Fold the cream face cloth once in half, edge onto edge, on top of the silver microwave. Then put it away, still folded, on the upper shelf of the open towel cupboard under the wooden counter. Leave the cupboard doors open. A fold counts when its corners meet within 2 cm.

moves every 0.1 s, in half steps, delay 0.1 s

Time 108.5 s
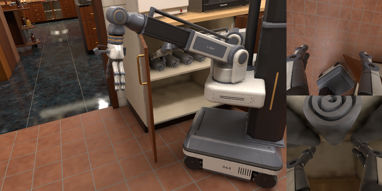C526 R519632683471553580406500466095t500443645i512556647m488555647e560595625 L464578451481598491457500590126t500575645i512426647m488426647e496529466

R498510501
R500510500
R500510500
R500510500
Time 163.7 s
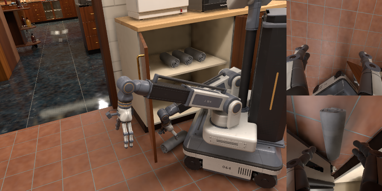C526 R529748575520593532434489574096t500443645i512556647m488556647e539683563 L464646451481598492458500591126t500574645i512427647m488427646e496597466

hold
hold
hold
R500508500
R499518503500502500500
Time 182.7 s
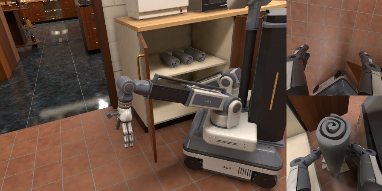C526 R617734646587548491488503401048t500466644i512530646m488532646e581692638 L464646451481598492458500591126t500574645i512427647m488427646e496597466

hold
hold
R501496502498498501500
R502494506496496501500
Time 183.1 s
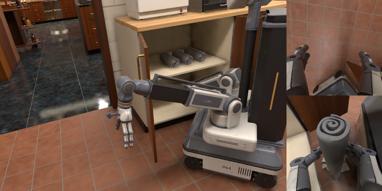C526 R617734646587548491489503401049t500466644i512531646m488532646e581692638 L464646451481598492458500591126t500574645i512427647m488427646e496597466

R502490512494494500500
R505486518490494502500
R503484520487492501500
R505482524487490501500
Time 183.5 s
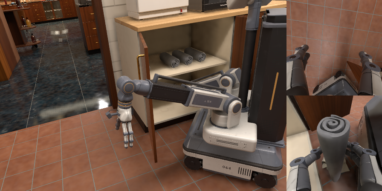C526 R618732649587548492493496400049t500466644i512531647m488532646e581690640 L464646451481598491458500591126t500574645i512427647m488427646e496597466

R507482523487490501500
R512482521487492501500
R520486518489500500500
R527492515494508500500
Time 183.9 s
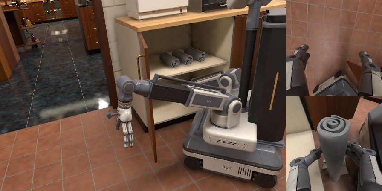C526 R621729654588548491497487401049t500466644i512531647m488532646e583688644 L464646451481598492458500591126t500574645i512427647m488427646e496597466

R534496511498516501500
R539498506501520502500
R541498506504524500500
R541498506507524502500
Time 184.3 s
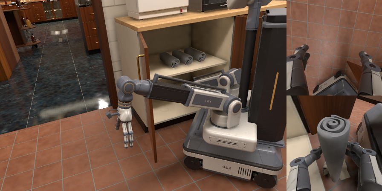C526 R628729655585548479484487402049t500466644i512531647m488532646e590688651 L464646451481598492458500591126t500574645i512427647m488427646e496597466

R539498506507524502500
R538496505507524502500
R536496505508524499500
R536498505508524499500
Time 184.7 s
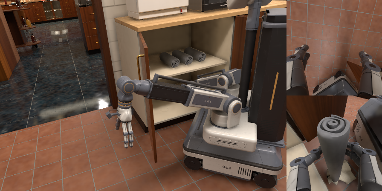C526 R636729656580550467466492406049t500466644i512531647m488532646e599687657 L464646451481598492458500591126t500574645i512427647m488427646e496597466

R536498505508524499500
R536498505508522499500
R538498505508522499500
R537498503508524499500
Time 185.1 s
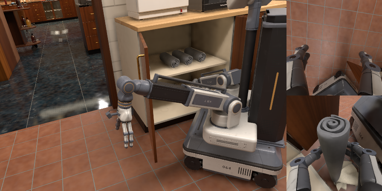C526 R644729657574552457451497413049t500466644i512531647m488532646e608686663 L464646451481598492458500591126t500574645i512427647m488427646e496597466

R537496503507524497500
R537498503507522495500
R535498502507520495500
R530498501505518496500
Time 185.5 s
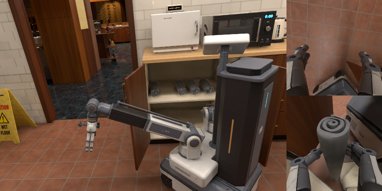C522 R662748600541553426412503453049t500466644i512531647m488532646e634705623 L409665483480598499496500600126t500574645i512427647m488427646e444616484

R520498492502514496500
R513498496500508497500
hold
R503498500501500499500
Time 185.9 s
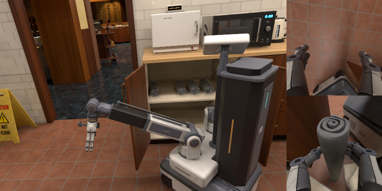C522 R665748599537552423409505459049t500466644i512531647m488532646e638705624 L409665483480598499496500600126t500574645i512427647m488427646e444616484

hold
hold
R499498499500502500500
R500500497500506500500
R500504494501510499500
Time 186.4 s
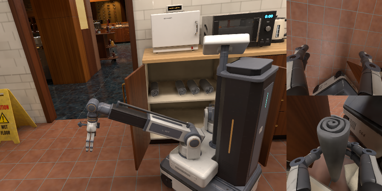C522 R665748598537552423408505460049t500466644i512531647m488532646e639705624 L409665483480598499496500600126t500574645i512427647m488427646e444616484

R500506492502512496500
R500506492502512496500
R500506492500512497500
R502504490500512497500
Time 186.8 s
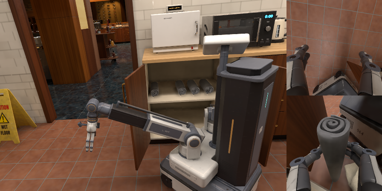C522 R665750597531552420406508468049t500466644i512531647m488532646e641707624 L409665483480598499496500600126t500574645i512427647m488427646e444616484

R502504490500512497500
R500504492501510499500
R499502496501508499500
R499500499
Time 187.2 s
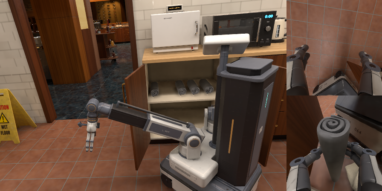C522 R665751595526552418403509476049t500466644i512531647m488532646e644708623 L409665483480598499496500600126t500574645i512427647m488427646e444616484

Rt500526493m500479493
hold
hold
R500498500
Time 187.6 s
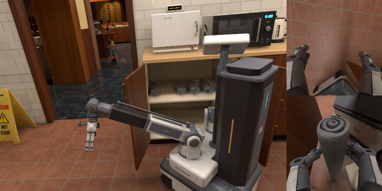C522 R665752595525551418403510477049t500465645i512531647m488531646e644708623 L409665483480598499496500600126t500574645i512427647m488427646e444616484

R500502500
R500504500
R501504501
R501504501
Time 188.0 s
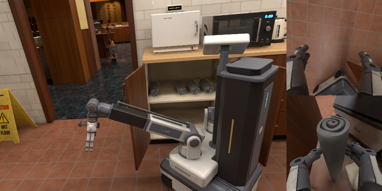C522 R665752595525552418403510477049t500465645i512531647m488531646e644709624 L409665483480598499496500600126t500574645i512427647m488427646e444616484

R500506500
R500506500
R500504500
R500504500
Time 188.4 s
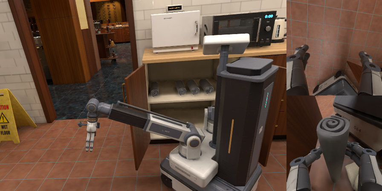C522 R665754595525551418403510477049t500465645i512531647m488531646e644711624 L409665483480598499496500600126t500574645i512427647m488427646e444616484

R500504500
R500506500
R500506500
R500504500
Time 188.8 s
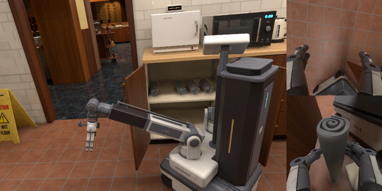C522 R665756595525551418403510477049t500465645i512531647m488531646e644712624 L409665483480598499496500600126t500574645i512427647m488427646e444616484

R501504501
R500504500
R499504501
R499504501
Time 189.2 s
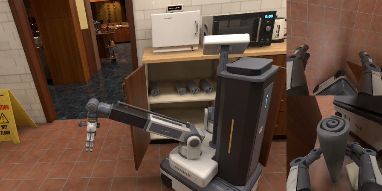C522 R665757595525551418403510477049t500465645i512531647m488531646e644713624 L409665483480598499496500600126t500574645i512427647m488427646e444616484

R500498500
hold
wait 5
R496498501
R490498501501502501500
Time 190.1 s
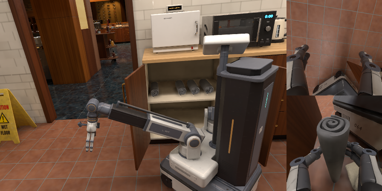C522 R664757595525551418403510477049t500465645i512531647m488531646e644713624 L409665483480598499496500600126t500574645i512427647m488427646e444616484

R482496501
R476496498500502503500
R475496499501502504500
R475496499
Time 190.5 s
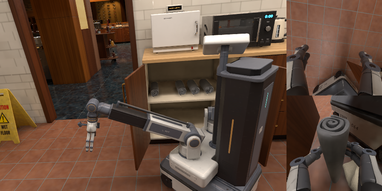C522 R660757595523552418403509478049t500465645i512531647m488531646e641712624 L409665483480598499496500600126t500574645i512427647m488427646e444616484

R475496499503502503500
R475498499
R475498499503502503500
R473498498
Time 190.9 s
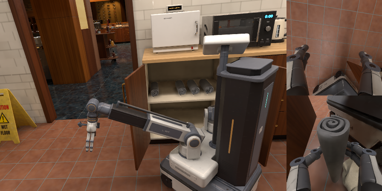C522 R654757595522554418402508479049t500465645i512531647m488531646e637711623 L409665483480598499496500600126t500574645i512427647m488427646e444616484

R473498498503502500500
R475498499503502500500
R476496498
R475496497503500503500
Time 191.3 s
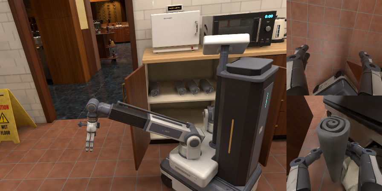C522 R649757594521555419402508480049t500465645i512531647m488531646e634711622 L409665483480598499496500600126t500574645i512427647m488427646e444616484

R473498498
R475498499503500500500
R480498500503500500500
R486498500
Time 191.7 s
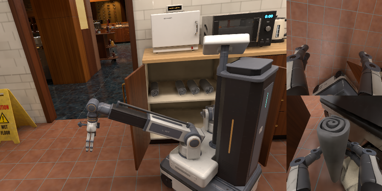C522 R644757594521556420402508480049t500465645i512531647m488531646e629710621 L409665483480598499496500600126t500574645i512427647m488427646e444616484

R492498500
hold
hold
hold
R497498500501502501500
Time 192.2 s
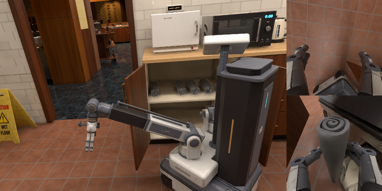C522 R643757594521557420402508480049t500465645i512531647m488531646e629710621 L409665483480598499496500600126t500574645i512427647m488427646e444616484

R492498500503506503500i500480494m500479494
R484496498503510503500
R482496498503512506500
R480498497503514506500
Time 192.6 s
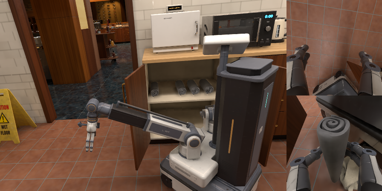C522 R640757594516558420401507485049t500465645i512530646m488531646e629709621 L409665483480598499496500600126t500574645i512427647m488427646e444616484

R479498498503514506500
R477498500504512504500
R476498501504508504500
R474498502501506504500
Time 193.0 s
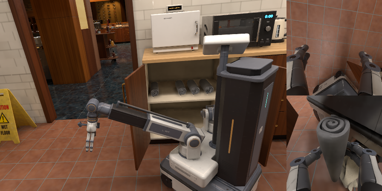C522 R636757594507561421400504494049t500465645i512530646m488531646e629708620 L409665483480598499496500600126t500574645i512427647m488427646e444616484

R474498502501506504500
R473498504503506503500
R473498504503504503500
R474498505503504503500
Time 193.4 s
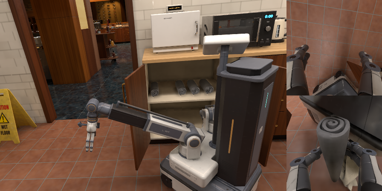C522 R630757594503562421400502498049t500465645i512530646m488531646e627707620 L409665483480598499496500600126t500574645i512427647m488427646e444616484

R476498504
R479498504501502501500
R486498503
R493496501
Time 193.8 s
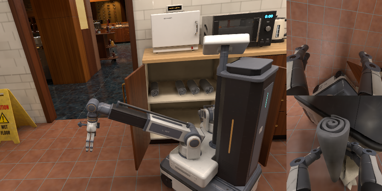C522 R625757595501562422400501500049t500465645i512530646m488531646e624707621 L409665483480598499496500600126t500574645i512427647m488427646e444616484

hold
hold
hold
R494498503
R487498504
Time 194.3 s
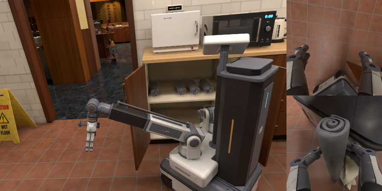C522 R625757595501562422400501500049t500465645i512530646m488531646e624707621 L409665483480598499496500600126t500574645i512427647m488427646e444616484

R479498504
R476498504501498501500
R477498505501496504500
R483498505500494508500
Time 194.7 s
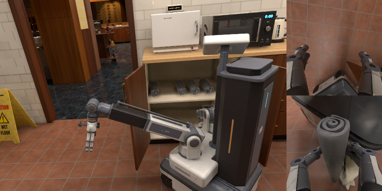C522 R620757596501563422400501499049t500465645i512530646m488531646e620707622 L409665483480598499496500600126t500574645i512427647m488427646e444616484

R489498505501494510500
R493498504501494510500
R496498501500494508500
R499498501500496506500
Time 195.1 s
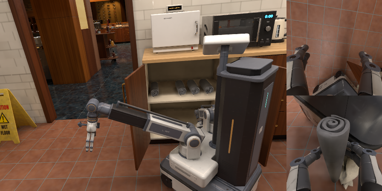C522 R618757597501563422400495495049t500465645i512530646m488531646e619707622 L409665483480598499496500600126t500574645i512427647m488427646e444616484

R499498501501494507500
R498498504500490511500
R497500506500488514500
R497500506500488511500
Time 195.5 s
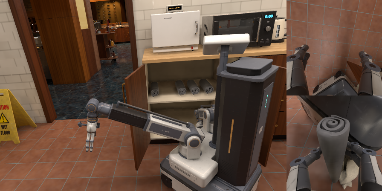C522 R618757597501563422401489489049t500465645i512530646m488531646e619707623 L409665483480598499496500600126t500574645i512427647m488427646e444616484

R496500504500488511500
R494500506500488511500
R496500507500488511500
R496502507501488513500
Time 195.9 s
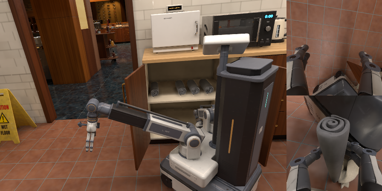C522 R617758599503563422404481481049t500465645i512530646m488531646e617707624 L409665483480598499496500600126t500574645i512427647m488427646e444616484

R493502507501488513500
R493502507500488511500
R493504507498488513500
R494504508498488513500
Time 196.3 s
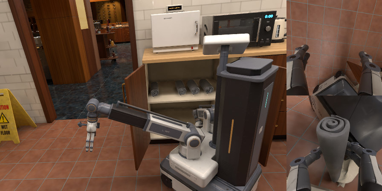C522 R616758600505563423407474473049t500465645i512530646m488531646e615708625 L409665483480598499496500600126t500574645i512427647m488427646e444616484

R493504507498488513500
R494504508501488513500
R496504507500490514500
R494506508498490513500
